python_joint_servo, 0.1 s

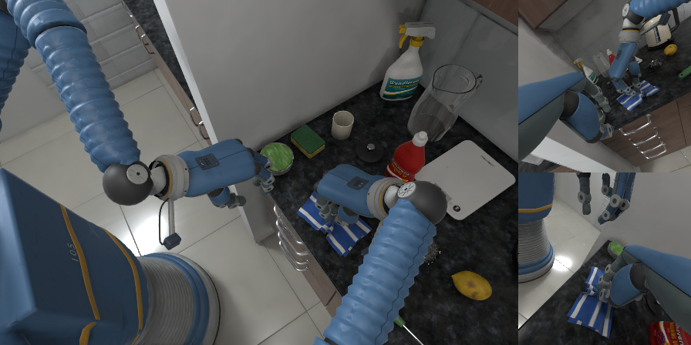R joints 93 36 89 60 -53 -81 -76, 755 -247 34, 0 0 -100, -15 99 0, 0, tips 27 61 199, 42 82 200, 13 83 200, -18 67 91. L joints 129 4 71 113 72 78 -66, 583 -116 147, 21 1 -98, -98 -3 -21, 36, tips 27 -44 198, 42 -106 199, 11 -106 200, -18 -65 106. Torso joints 134. Camera 488 -458 865, 17 46 -87, 85 -52 -10
right.servo_j([1.621, 0.622, 1.552, 1.052, -0.922, -1.422, -1.333])
right.gripper.move(0.000)
right.move_thumb(0.027, 0.061, 0.199)
right.move_index(0.042, 0.082, 0.200)
right.move_middle(0.013, 0.083, 0.200)
right.move_ring(-0.018, 0.067, 0.091)
left.servo_j([2.245, 0.068, 1.240, 1.974, 1.265, 1.359, -1.148])
left.gripper.move(0.036)
left.move_thumb(0.027, -0.044, 0.198)
left.move_index(0.042, -0.106, 0.199)
left.move_middle(0.011, -0.106, 0.200)
left.move_ring(-0.018, -0.065, 0.106)
torso.move(0.134)

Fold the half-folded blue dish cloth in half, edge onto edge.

right.servo_j([1.650, 0.618, 1.552, 1.048, -0.911, -1.440, -1.315])
right.move_thumb(0.030, 0.099, 0.184)
right.move_index(0.038, 0.066, 0.193)
right.move_middle(0.009, 0.065, 0.191)
right.move_ring(-0.018, 0.068, 0.090)
left.servo_j([2.245, 0.068, 1.241, 1.975, 1.264, 1.359, -1.147])
left.move_middle(0.011, -0.105, 0.200)
